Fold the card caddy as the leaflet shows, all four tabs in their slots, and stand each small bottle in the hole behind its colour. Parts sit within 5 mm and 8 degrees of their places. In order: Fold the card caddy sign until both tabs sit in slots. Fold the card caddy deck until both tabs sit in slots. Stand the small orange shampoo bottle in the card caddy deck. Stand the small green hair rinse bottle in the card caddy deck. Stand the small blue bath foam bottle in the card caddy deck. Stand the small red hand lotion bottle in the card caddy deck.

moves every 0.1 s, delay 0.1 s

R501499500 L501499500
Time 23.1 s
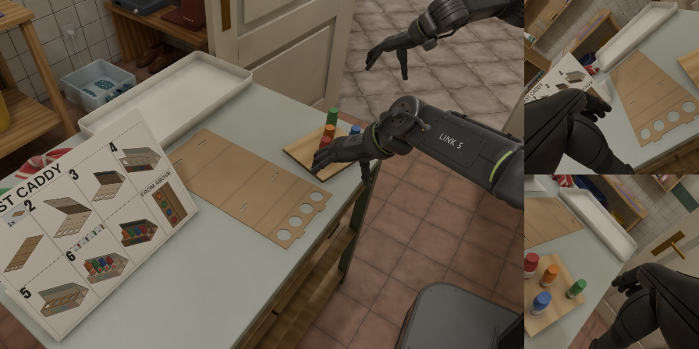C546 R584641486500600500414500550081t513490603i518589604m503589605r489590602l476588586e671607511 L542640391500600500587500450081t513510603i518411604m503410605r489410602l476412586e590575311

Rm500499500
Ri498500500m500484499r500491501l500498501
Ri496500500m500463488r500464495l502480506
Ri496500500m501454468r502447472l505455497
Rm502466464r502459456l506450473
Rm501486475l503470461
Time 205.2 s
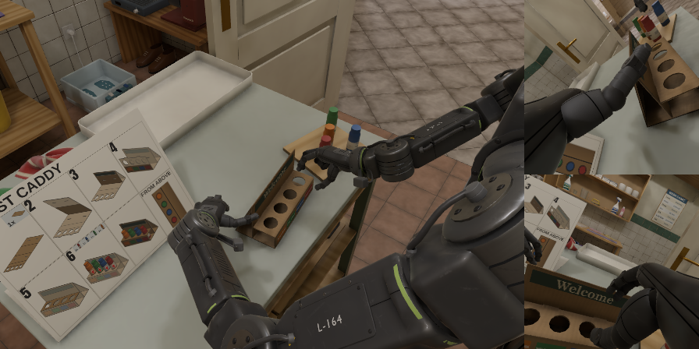C546 R533667418452588501439465571047t513511605i520571605m505570605r492534555l482533550e635620429 L479682390502597522491522403032t595455540i522414605m504407605r489406601l472423591e505622296

R527491543488508500500t500499500i500497500m500499500 L497502483502486500500
R525494544489507500500m500499500 L496503484501487500500
R522498546490507500500 L496502487501489500500t500501499
R519501547491506500500e514471515 L497502490t501501499
R518503548491506500500 Lt500501500
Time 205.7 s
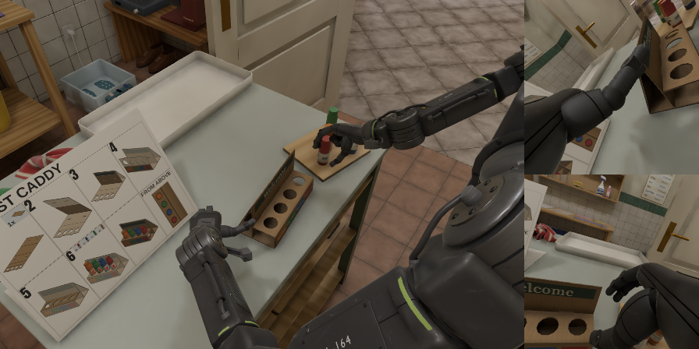C546 R543665435452587492446477581047t512510605i520569605m505569605r492534556l482533550e644608438 L477683384498597524509524403031t595454539i522414605m504407605r489406601l472423591e507623287

R518502548491506500500
R518503548491506500500 L500500499500499500500t500500501
R517502547492506500500 Lt500500501
R517503546492505500500
R516502544493505500500 Lt500500499
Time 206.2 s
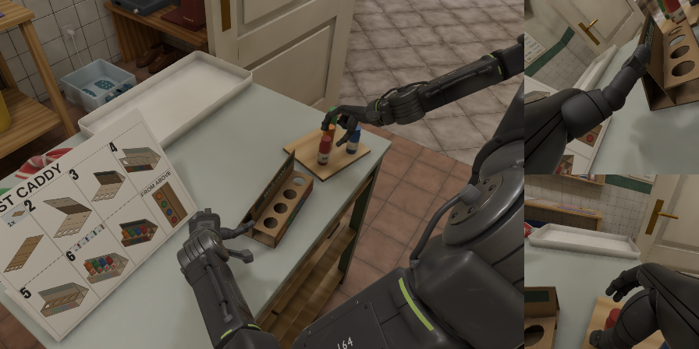C546 R549667454451586485453488587047t512510605i520569605m505569605r492534556l482533550e649598442 L477684383497597524511524404032t596455540i522413605m504407605r489406601l472423591e508623286

R516501543493505500500 Lt500500499
R515502540494505500500
R514503538494504500500 Lt500500501
R513502535494504500500
R511502530495504500500 Lt500499500
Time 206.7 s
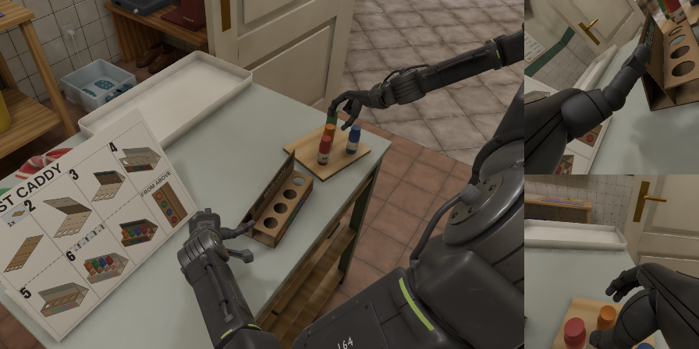C546 R555668471449584480458497591047t512510605i520569605m505569605r492534556l482533550e649593445 L477684383497597524511524404032t596455540i522413605m504407605r489406601l472423591e508623286

R508500520 Lt500500499
Lt501501499
hold
R501499499500500500500
Lt501501499
Lt501502499
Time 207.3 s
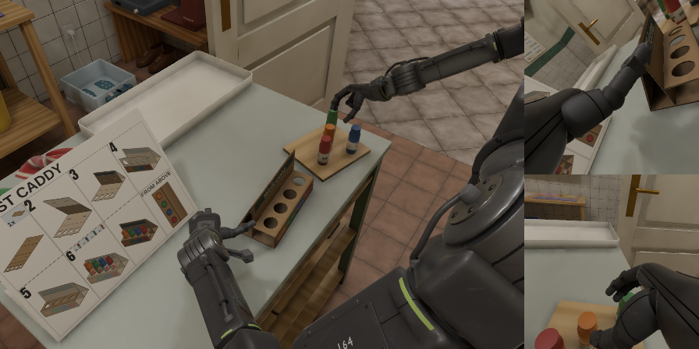C546 R558669478449583478461500592047t512510605i520569605m505569605r492534556l482533550e648591446 L477684383497597524511524404033t597456539i522413605m504407605r489406601l472423591e508623286

Lt501503499
Lt501503499
hold
R500499498 Lt500500499
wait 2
R498503497 Lt500499501
R496507496
R493513494
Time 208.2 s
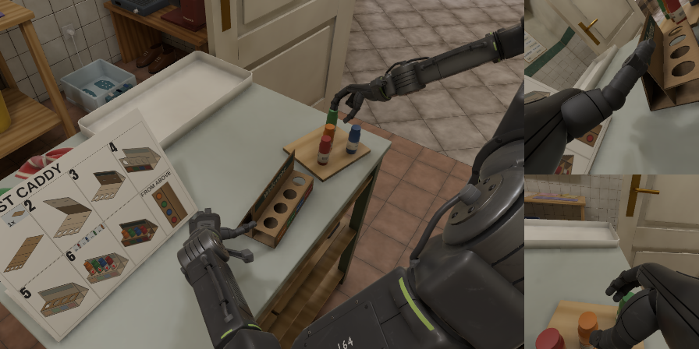C546 R557669478449583478461500592047t512510605i520569605m505569605r492534556l482533550e648591446 L477684383497597524511524404036t598459537i522413605m504407605r489406601l472423591e508623286

R491515494e489514498 Lt500501501
R490517493
R490517494
R491516493 Lt500501499
R492514494 L501499499
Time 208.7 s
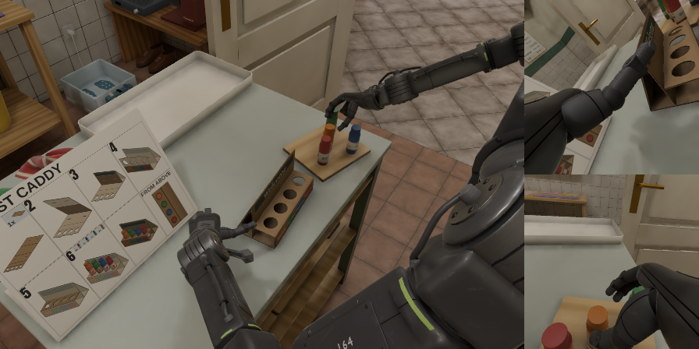C546 R554675476449583478461500592047t512510605i520569605m505569605r492534556l482533550e644597445 L477684383497597524511524404036t598459538i522413605m504407605r489406601l472423591e508623286

R495509495 Lt500500499
Lt500498500
hold
Lt500499500
Lt500501501
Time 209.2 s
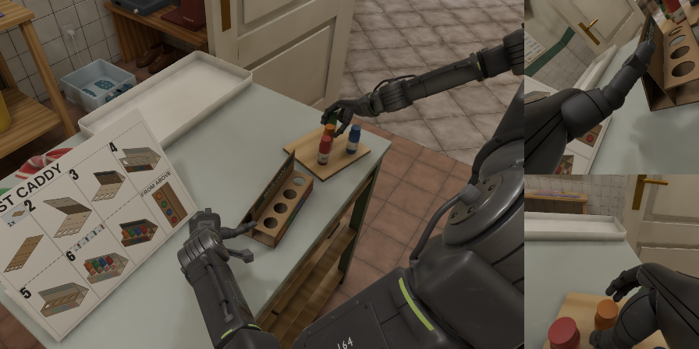C546 R552679474449583478461500592047t512510605i520569605m505569605r492534556l482533550e642600444 L477684383497597524511524404035t598458538i522413605m504407605r489406601l472423591e508623286

Lt500502501
R500499500t500505500i500495500m500495500
R500500502 Lt500501499
R500500503i500495500m500495500
Rt500504500i500495500m500495500 Lt500499499
R501499500t500504500i500495500m500495500 Lt500498500
Rt500504500i500495500m500495500 Lt499498501
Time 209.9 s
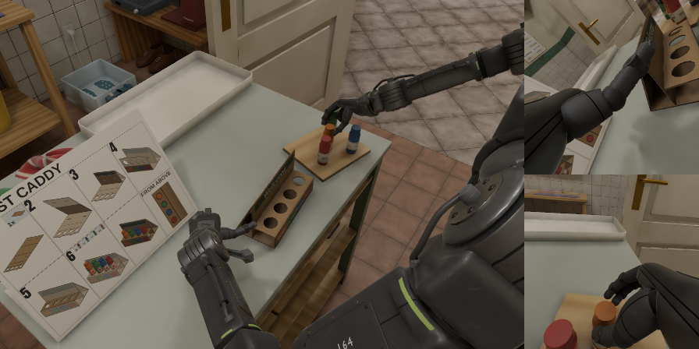C546 R552679475449583478461500592033t513516605i520561605m505562605r492534556l482533550e642600444 L477684383497597524511524404036t598459537i522413605m504407605r489406601l472423591e508623286

Rt500504500i500495500m500495500 Lt500499501
Rt500504500i500495500m500495500 Lt500501501
Rt500505500i500495500m500495500 Lt500501501
R500498499t500501500i500495500m500495500
R500491499t500505499i499498499m500498499 Lt500500499
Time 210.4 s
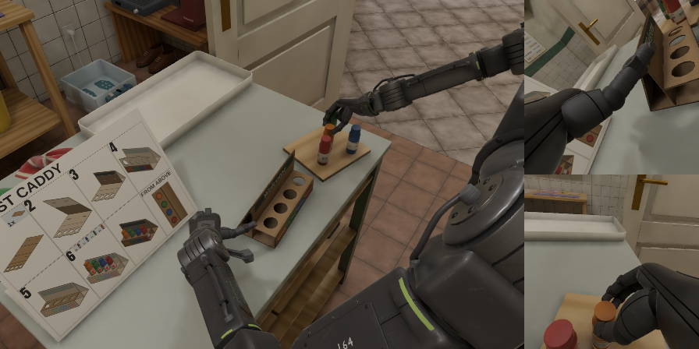C546 R552679475449583478461500592023t513520605i520555606m505555606r492534556l482533550e642600444 L477684383497597524511524404036t598459539i522413605m504407605r489406601l472423591e508623286

R500483499t501515496i499495498m500495497r500500498l500500498
R501474500t502524492i498491497m500491496
R502469500t503525491i499489496m500490495r500500497l501500498 Lt500500499
R502466499i498488496m499488495l501501498
R502464497t502523492i498487496r500500498
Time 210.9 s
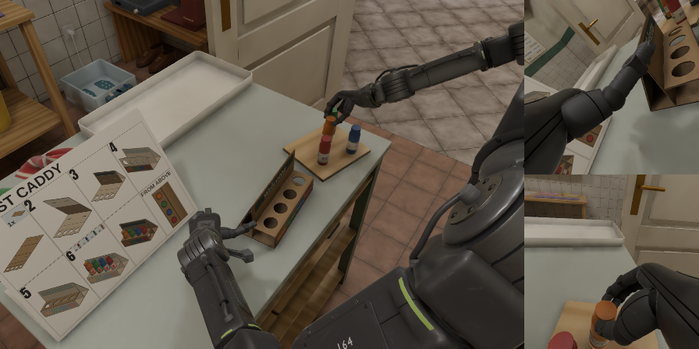C546 R552671476449583478461500592020t513522604i520554605m506555605r492534553l482533548e644596446 L477684383497597524511524404035t597458538i522413605m504407605r489406601l472423591e508623286

R500462494r500500498l500500498 Lt500499500
R499461490r500500498l500500498
R496465484500501500500
R494471477r500500498l500500498e505486503 Lt500500501
R491481469 Lt500501500
